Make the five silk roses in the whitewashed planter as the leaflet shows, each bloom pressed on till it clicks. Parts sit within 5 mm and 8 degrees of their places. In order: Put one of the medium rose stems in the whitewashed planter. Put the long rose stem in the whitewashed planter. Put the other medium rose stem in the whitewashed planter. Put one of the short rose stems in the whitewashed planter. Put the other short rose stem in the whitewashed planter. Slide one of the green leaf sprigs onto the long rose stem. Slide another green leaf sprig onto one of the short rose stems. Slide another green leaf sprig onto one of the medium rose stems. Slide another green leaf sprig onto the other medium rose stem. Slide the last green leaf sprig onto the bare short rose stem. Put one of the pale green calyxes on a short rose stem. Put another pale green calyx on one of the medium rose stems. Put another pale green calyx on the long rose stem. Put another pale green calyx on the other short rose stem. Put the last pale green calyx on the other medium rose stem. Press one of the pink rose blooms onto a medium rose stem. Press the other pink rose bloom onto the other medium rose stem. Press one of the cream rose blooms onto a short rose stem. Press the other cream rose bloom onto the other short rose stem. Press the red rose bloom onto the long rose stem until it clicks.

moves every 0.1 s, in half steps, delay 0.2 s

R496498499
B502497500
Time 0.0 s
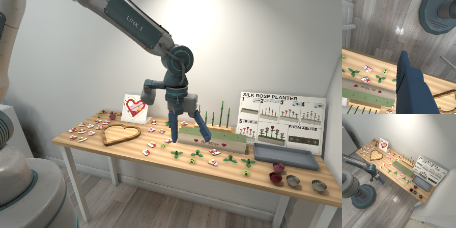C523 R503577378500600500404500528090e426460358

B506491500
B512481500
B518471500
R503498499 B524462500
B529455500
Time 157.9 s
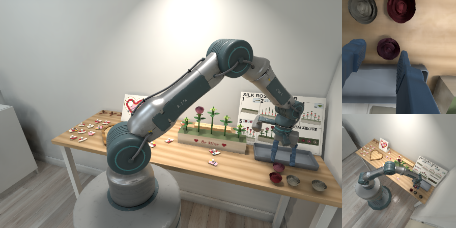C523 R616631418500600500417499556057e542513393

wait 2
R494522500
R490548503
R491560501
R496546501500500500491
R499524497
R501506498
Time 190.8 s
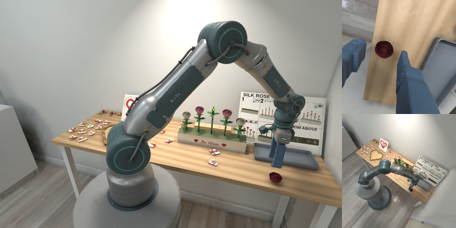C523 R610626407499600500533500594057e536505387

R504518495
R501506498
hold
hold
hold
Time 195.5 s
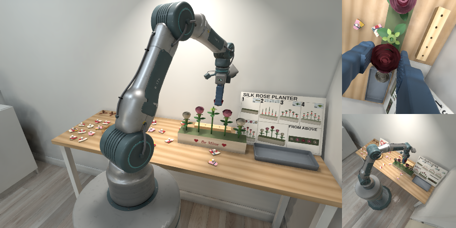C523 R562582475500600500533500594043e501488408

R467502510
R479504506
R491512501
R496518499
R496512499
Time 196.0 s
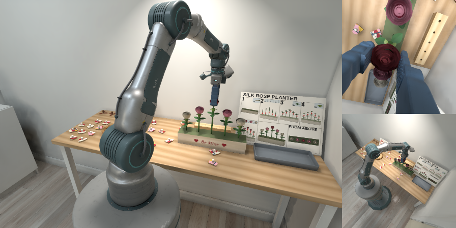C523 R557584477500600500533500594043e499488409

R496502499
hold
hold
hold
R498500499
R496504499
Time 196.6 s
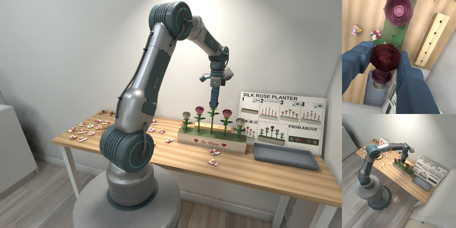C523 R557586477500600500533500594043e499488409

R496506499
R496504499
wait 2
R496496499
R496488499
R496480499
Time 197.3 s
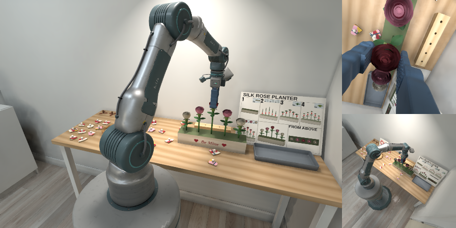C523 R557586478500600500533500594043e499488409

R497476497
R497484497
hold
hold
hold
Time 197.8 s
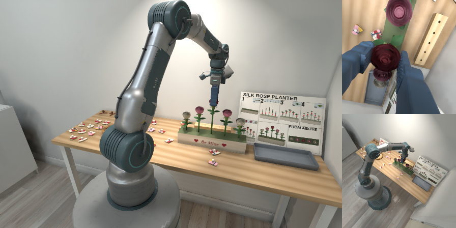C523 R556583477500600500533500594043e498487408

hold
R498508499497500501509
R497518501495500503515
R499520502495500503500
R500510500497500501506
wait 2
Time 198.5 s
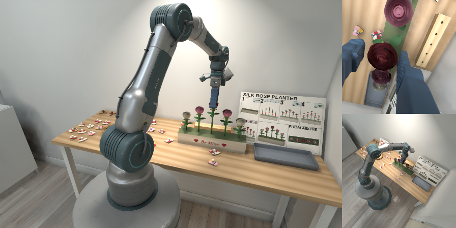C523 R557586478499600497533503594058e500489411

R496496499
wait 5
R498498499500500500460
R498498499500500500460
R496498499500500500460
R497496497500500500460
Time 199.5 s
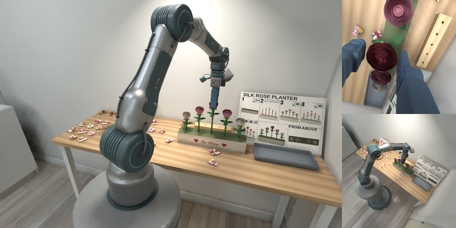C523 R557587478499600497533503594057e500489411

R497496497500500500490
R498496499500500500490
R498498499500500500490
hold
hold
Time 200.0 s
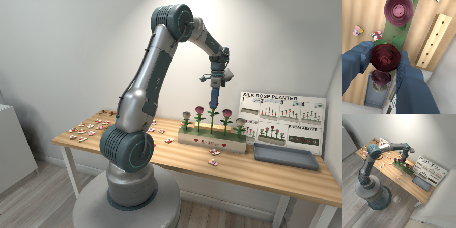C523 R557587478498600497533503594043e500489411

hold
hold
R496496499
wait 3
R499494497503500497500
R499490496506500496500
hold
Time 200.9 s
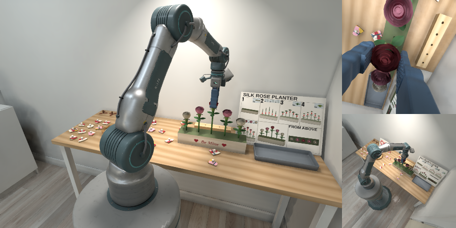C523 R557587478499600497533503594043e500489411

R498494499505500497500
hold
R497496501
hold
R499496502503500499509
R499496502498500499500
R497500501497500501514
R496502499497500501500
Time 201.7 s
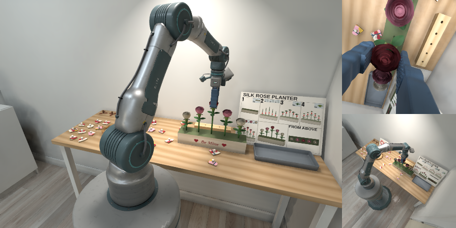C523 R557586477499600499533502594044e500489410

R497502497
hold
hold
hold
R499480502
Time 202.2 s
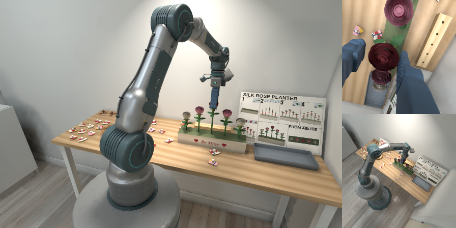C523 R557586477499600497533503594057e500489411

R500460506
R499434504
R498420493500500500512
R489416469503500499500
R480422447505500497500
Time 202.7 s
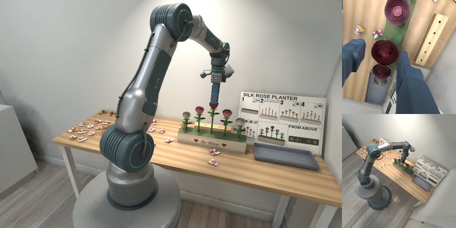C523 R557575478499600497533503594057e499488409

R477440444
R481458458503500499500
R489478477
R494488487
hold
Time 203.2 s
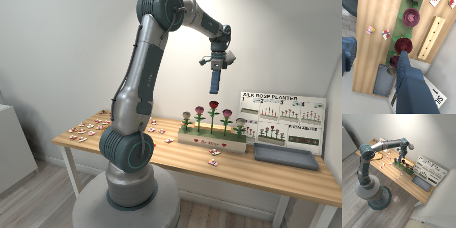C523 R554563468500600500533500594069e491481398

R497496497
hold
hold
hold
hold
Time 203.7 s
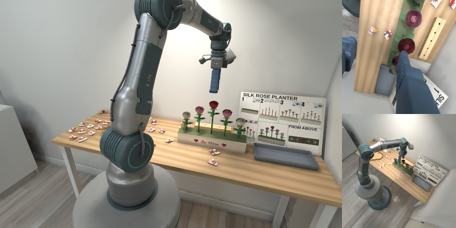C523 R553562467500600500533500594069e491480397

hold
hold
hold
hold
hold
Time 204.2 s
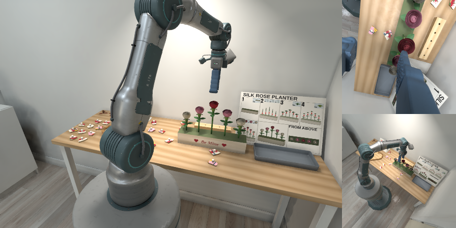C523 R553562467500600500533500594069e491480397

done
